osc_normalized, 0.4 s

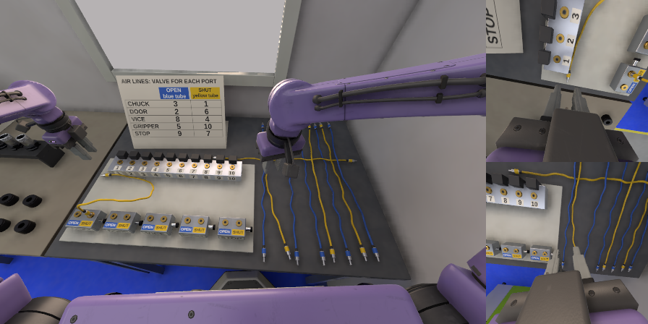R 403 -90 1091, 9 2 -100, 21 -98 0, 25. L 537 519 1008, 0 0 -100, -100 6 0, 24. Base. Camera 124 -2 1488, 60 -2 -80, -3 -100 0

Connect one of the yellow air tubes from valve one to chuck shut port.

[0.000, 0.000, 0.000, 0.000, 0.000, 0.000, 0.47, -0.018, 0.090, -0.399, 0.000, 0.000, 0.000, 0.48, 0.000, 0.000, 0.000]
